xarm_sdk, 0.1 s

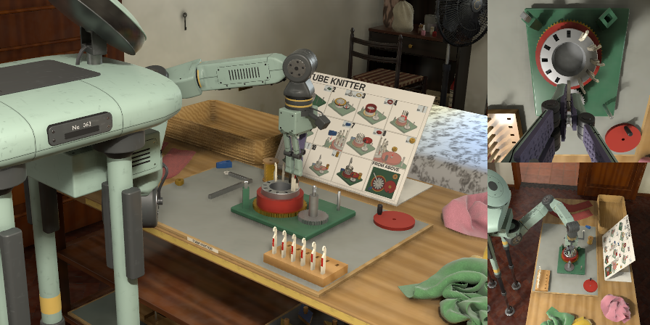R 652 -91 145, 0 0 -100, 100 0 0, 4. Base. Camera -648 -1124 763, 69 64 -34, 68 -73 1
arm.set_servo_cartesian([652.1, -91.2, 145.1, -179.7, 0.2, 90.1])
arm.set_gripper_position(28)
base.move(0.0, 0.0, 0.0)

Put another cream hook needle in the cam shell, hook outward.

arm.set_servo_cartesian([652.1, -91.1, 142.2, -179.8, 0.2, 90.1])
arm.set_gripper_position(0)
base.move(-0.1, 0.1, 0.0)
